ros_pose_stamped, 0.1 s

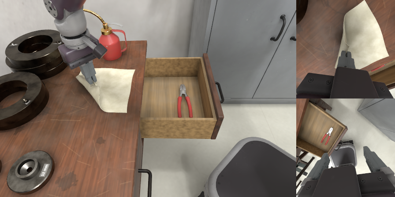R 471 -111 831, 0 0 -100, 0 -100 0, 94. L 597 325 661, 2 0 -100, -3 -100 0, 3. Camera 136 479 1046, 53 -42 -74, -67 -74 -6
right_pose: {position: {x: 0.4706, y: -0.1111, z: 0.8313}, orientation: {x: 1.000, y: 0.000, z: -0.001, w: 0.001}}
right_gripper: {position: 0.0940}
left_pose: {position: {x: 0.5970, y: 0.3247, z: 0.6606}, orientation: {x: -1.000, y: 0.016, z: -0.009, w: 0.001}}
left_gripper: {position: 0.0028}

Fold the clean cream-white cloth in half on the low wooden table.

right_pose: {position: {x: 0.4705, y: -0.1111, z: 0.8314}, orientation: {x: 1.000, y: 0.000, z: -0.001, w: 0.000}}
left_pose: {position: {x: 0.5904, y: 0.2853, z: 0.6654}, orientation: {x: -0.999, y: 0.046, z: 0.004, w: -0.002}}
left_gripper: {position: 0.0057}
